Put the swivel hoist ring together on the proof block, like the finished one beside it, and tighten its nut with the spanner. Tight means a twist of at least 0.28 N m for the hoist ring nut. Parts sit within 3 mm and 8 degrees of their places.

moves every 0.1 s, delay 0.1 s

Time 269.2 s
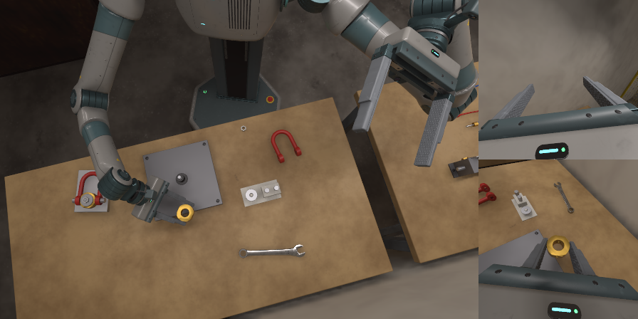C578 R456755261563574477467500406055e376729349 L559617277464507407414460531128e631680328

R500498540500476499500
R500498540500475499500
R500498540500475500500e499497499
R499498540500476500500
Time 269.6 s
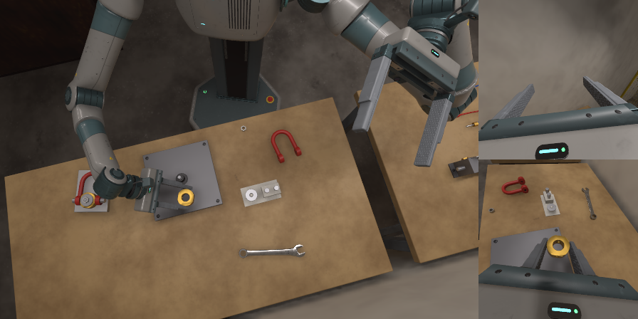C578 R456755274567574496495500400055e373728350 L559617277464507407414460531128e631680328

R499499538500477500500
R499502534500479499500
R499505526500484499500
R499508518500489499500
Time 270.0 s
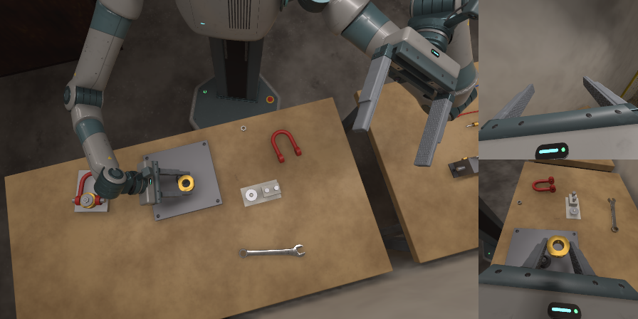C578 R456756286566574514520500402055e373728350 L559617277464507407414460531128e631680328

R499506511500494500500
hold
R499500503500499500500
hold
